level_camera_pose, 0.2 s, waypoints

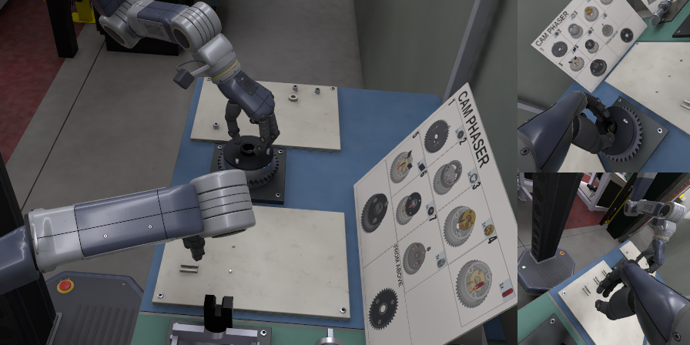R -65 688 560, 1 100 0, -28 0 96, 10, tips 15 35 125, 23 59 125, 6 60 125, -10 40 66, -21 39 60. L 14 723 847, 1 100 -1, -92 1 39, 29, tips 15 -24 124, 24 -68 126, 6 -68 126, -10 -41 65, -21 -39 59. Base. Camera 802, 3 69 73, 100 -4 0
R484672390501600500472500596010t500500500i500500500m500500500r500500500l500500500 L504681462501600499408501539029t500500500i500500500m500500500r500500500l500500500 B500500500

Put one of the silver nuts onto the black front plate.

Rt500501500 L502677466501600499408501539026t500496499i499503499m500502499
